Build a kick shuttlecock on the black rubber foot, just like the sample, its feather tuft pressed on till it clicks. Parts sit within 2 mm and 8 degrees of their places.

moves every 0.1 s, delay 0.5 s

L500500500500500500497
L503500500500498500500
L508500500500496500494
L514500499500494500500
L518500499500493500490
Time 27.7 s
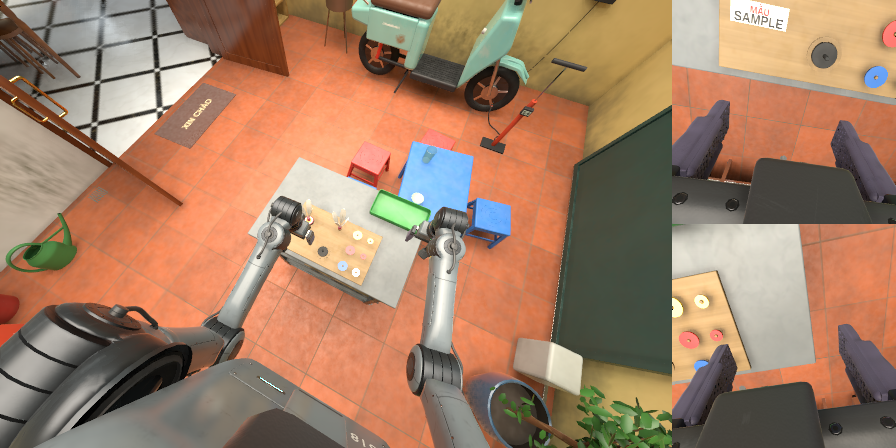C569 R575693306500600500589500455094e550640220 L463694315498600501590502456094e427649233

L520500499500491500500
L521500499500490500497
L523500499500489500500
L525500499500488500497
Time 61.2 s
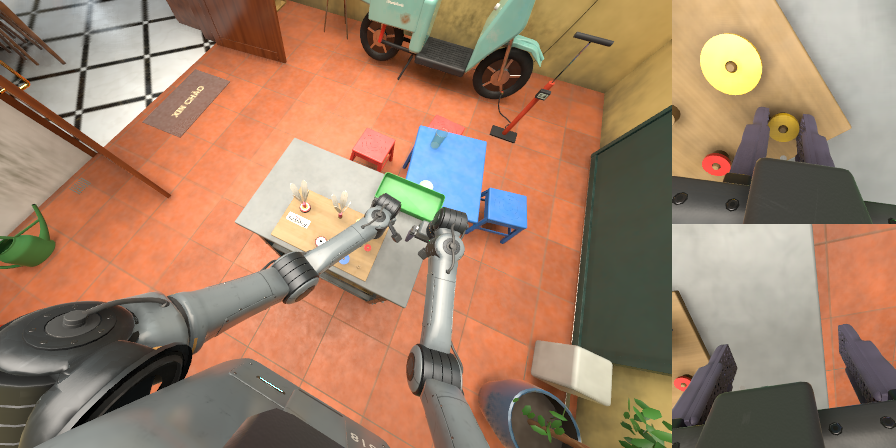C569 R576696302500600500589500454094e550643216 L538712322498600499595502531027e473633266

L500495500
L499493499
L498491498
L495490495
L491491491
L488493488
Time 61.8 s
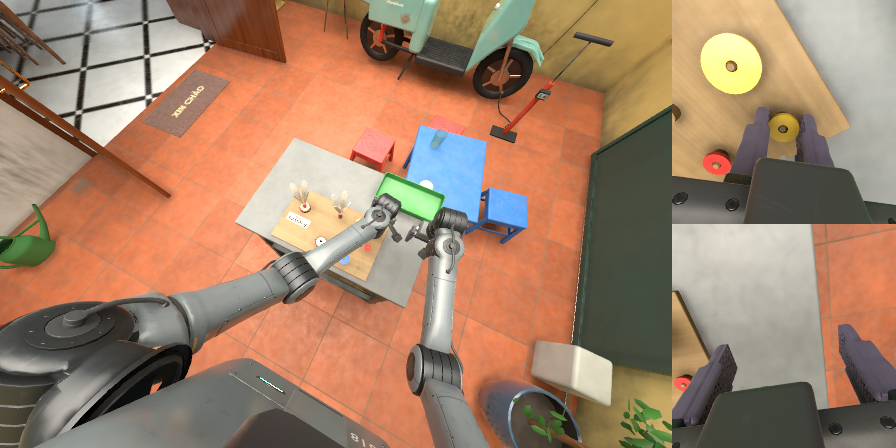C569 R576696302500600500589500454094e550643216 L538712322498600499595502531027e473633266

L486495486
L484496485
L482496486
L480497488
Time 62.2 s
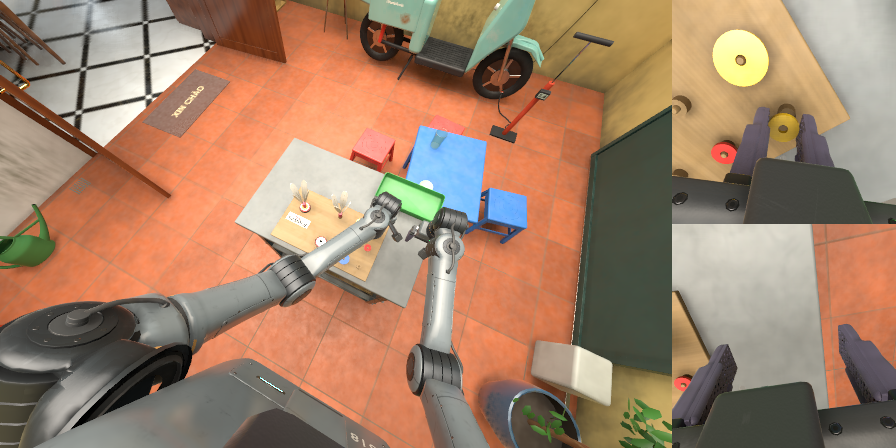C569 R576696302500600500589500454094e550643216 L537708321498600500595502531027e471635264

L478498490
L476499491
L474500491
L473501491
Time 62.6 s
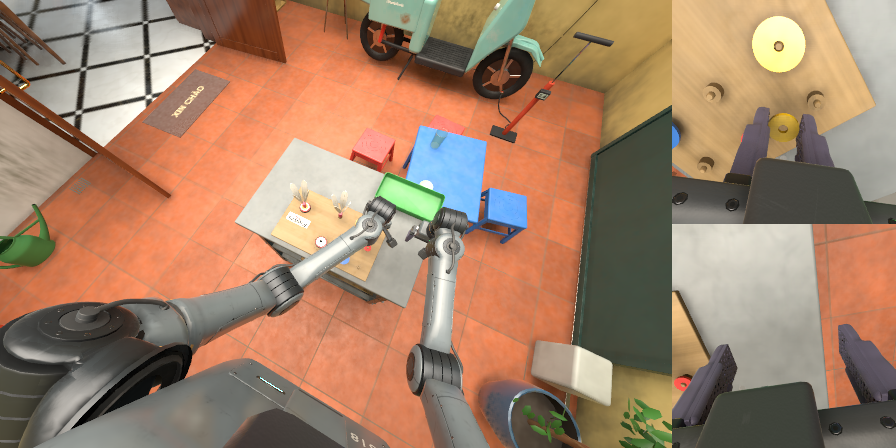C569 R576696302500600500589500454094e550643216 L531705315498600500595502531027e463642259

L474501493
L474500495
L474500497
L474500499
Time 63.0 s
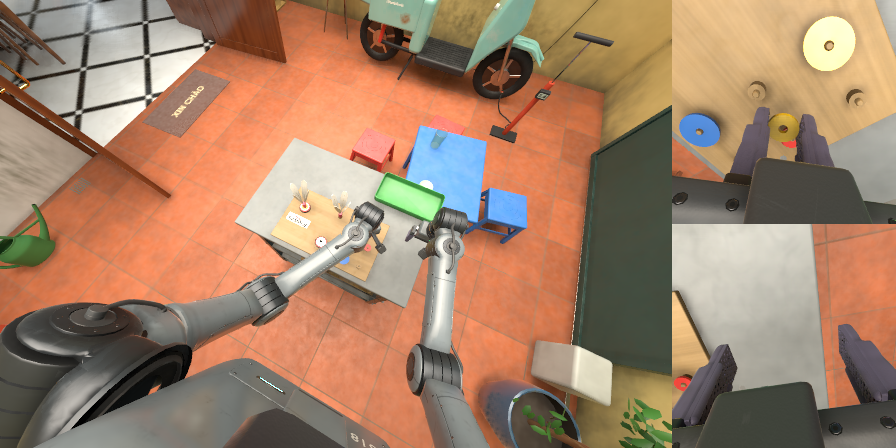C569 R576696302500600500589500454094e550643217 L521704311498600500595502531027e453647254

L475500501
L476501503
L477501503
L479501504
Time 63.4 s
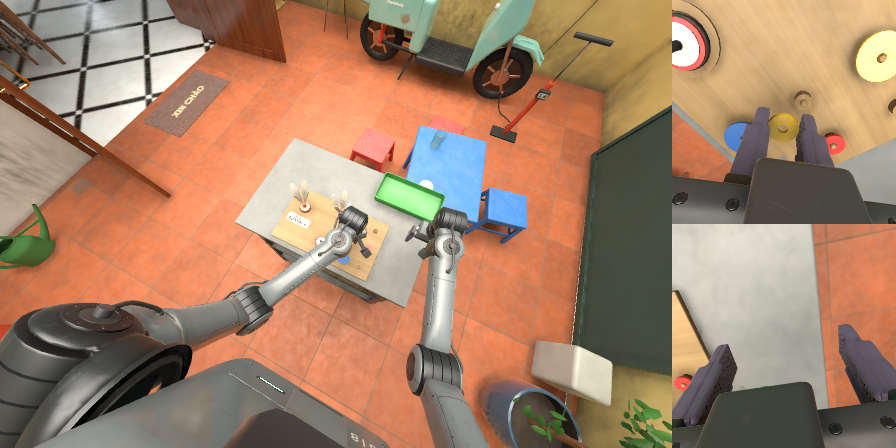C569 R576696302500600500589500454094e550643217 L509704308498600500595502531027e443650248

L480501503
L481501502
L483501502
L485501503
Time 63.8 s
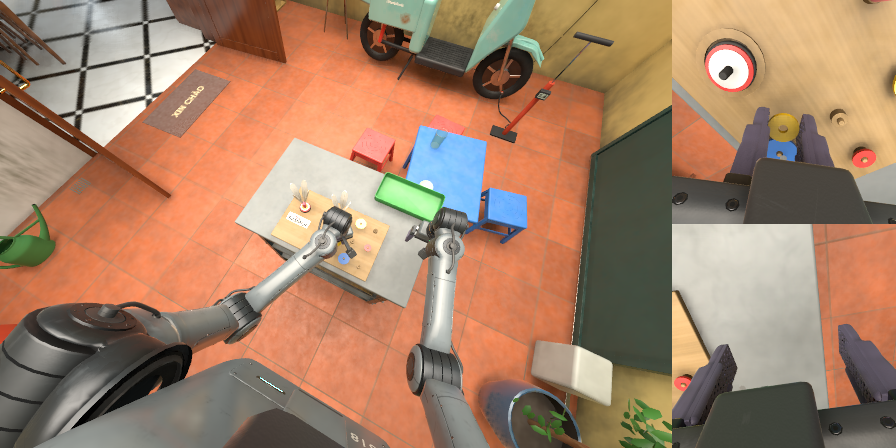C569 R576696302500600500589500454094e550643216 L498704308498600499595502531027e436651244

L488502504
L490503504
L495503502
L499503501
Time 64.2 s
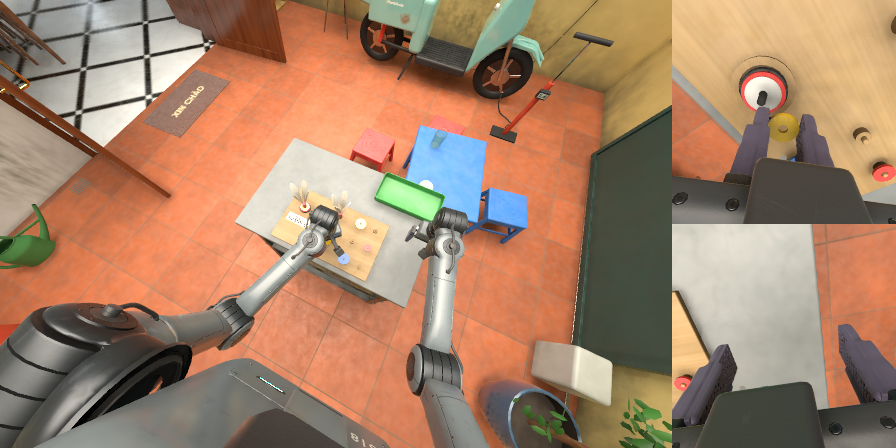C569 R576696302500600500589500454094e550643216 L489704309498600499595502531027e431652241

L501502500
L501500500
hold
hold
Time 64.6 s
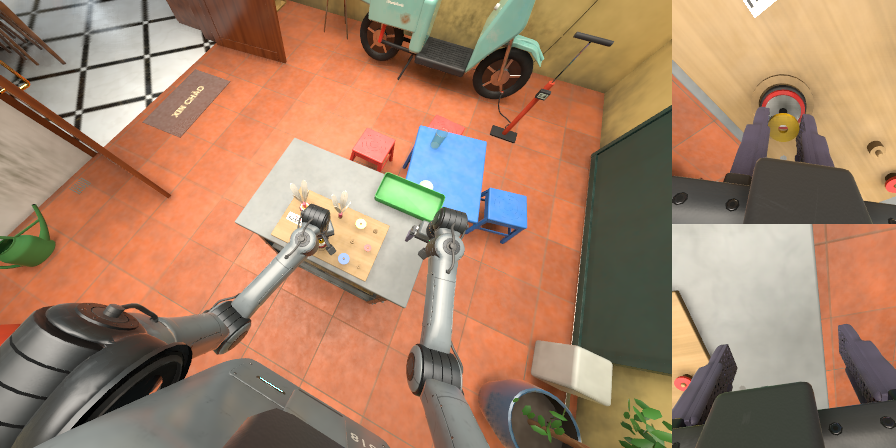C569 R576696302500600500589500454094e550643216 L483705311498600499595502531027e430652239

hold
hold
L501500500
L501501500
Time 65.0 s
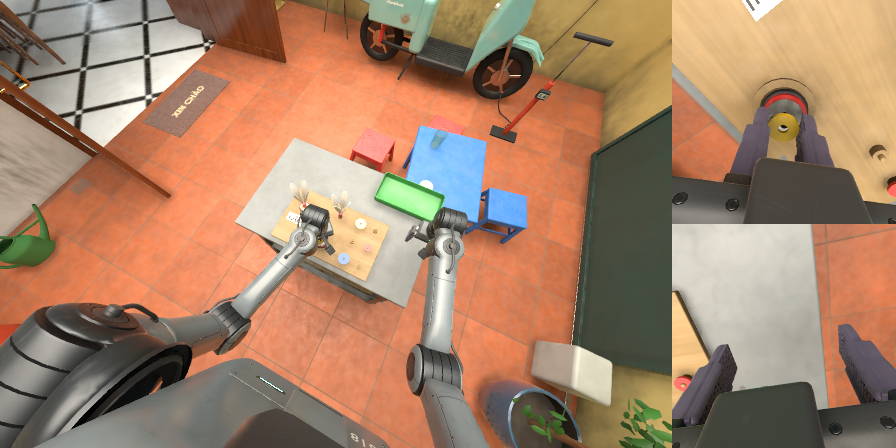C569 R576696302500600500589500454094e550643216 L483706311498600499595502531027e430652239

hold
L500502499
L499503499
L499503499
L500503500
L500504500
L500505499
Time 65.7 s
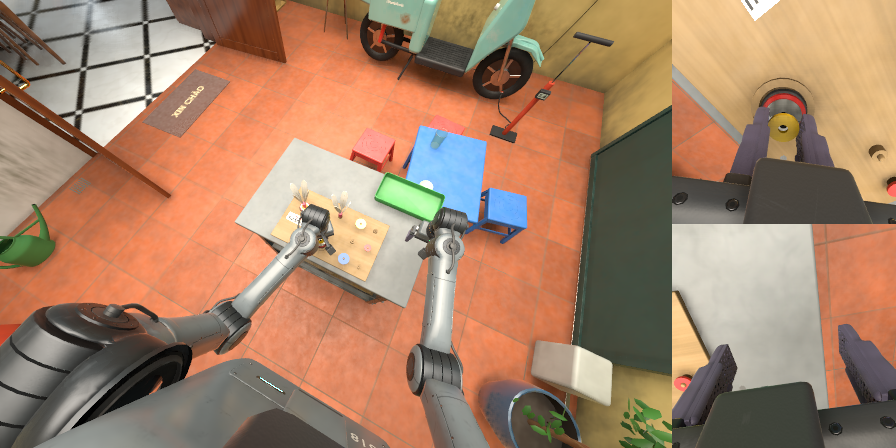C569 R576696302500600500589500454094e550643216 L483706311498600499595502531027e430652239

L500504500
L500503500
L500503500
hold
